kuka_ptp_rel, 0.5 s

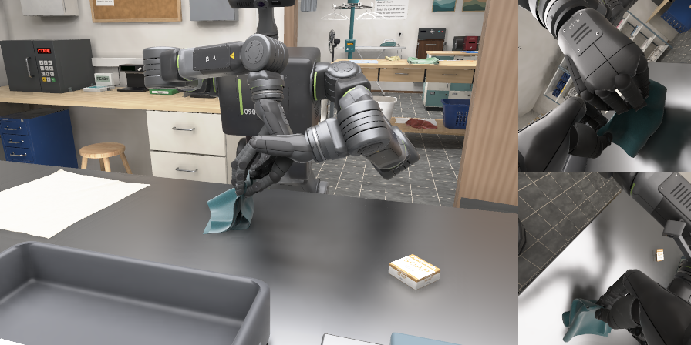R joints 110 -7 -86 64 86 -84 -21, 536 115 78, 25 -49 -84, 11 87 -48, 0, tips 15 37 126, 21 51 126, 4 51 127, -13 47 122, -28 49 109. L joints 73 27 -31 65 105 -81 -75, 631 126 78, 26 -50 -83, 10 87 -49, 0, tips 16 -43 123, 21 -58 125, 4 -54 124, -12 -51 122, -27 -53 109. Torso joints 178. Camera 1257 343 340, -90 -28 -33, -29 96 -1

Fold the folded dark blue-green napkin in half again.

R: PTP_REL {A1 -1.98, A2 -7.34, A3 -2.86, A4 -7.28, A5 -2.50, A6 -0.06, A7 -0.55}
L: PTP_REL {A1 -4.95, A2 1.83, A3 3.26, A4 -1.59, A5 3.33, A6 -0.88, A7 -6.42}
SET_torso({t1 1.8})
